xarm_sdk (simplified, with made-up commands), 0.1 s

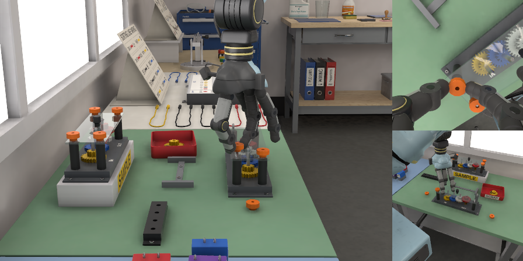R 550 196 117, 0 0 -100, -45 -89 0, 21, tips 0 -24 176, 30 94 176, 0 21 178, -30 94 176. Base. Camera 284 1317 462, 29 -92 -27, -95 -30 -1
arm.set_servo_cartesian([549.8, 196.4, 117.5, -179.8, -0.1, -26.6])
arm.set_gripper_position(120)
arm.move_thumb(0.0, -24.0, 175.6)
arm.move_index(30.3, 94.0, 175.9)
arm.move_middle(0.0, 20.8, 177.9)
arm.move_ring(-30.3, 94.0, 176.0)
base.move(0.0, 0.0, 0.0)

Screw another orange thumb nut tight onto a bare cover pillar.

arm.set_servo_cartesian([550.1, 196.6, 109.4, -179.7, -0.1, -26.6])
arm.set_gripper_position(37)
arm.move_thumb(0.0, -12.8, 172.0)
arm.move_index(30.3, 94.1, 175.8)
arm.move_middle(0.0, 4.3, 172.0)
arm.move_ring(-30.3, 94.0, 175.9)
base.move(0.1, 0.0, 0.0)
